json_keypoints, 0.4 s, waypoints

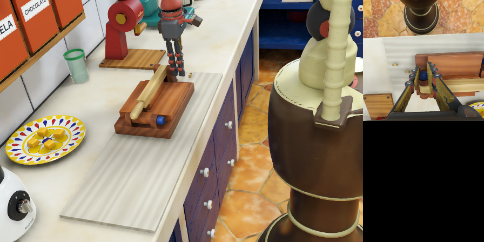R 480 108 118, 0 0 -100, -20 98 0, 21. Camera -206 1177 800, 45 -68 -58, -87 -48 -11
{"arm": {"points": [480.3, 107.8, 238.3, 484.3, 88.2, 118.2, 475.9, 128.1, 118.3]}}

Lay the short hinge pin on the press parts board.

{"arm": {"points": [464.7, 105.0, 238.7, 466.9, 95.5, 118.6, 462.7, 115.3, 118.7]}}
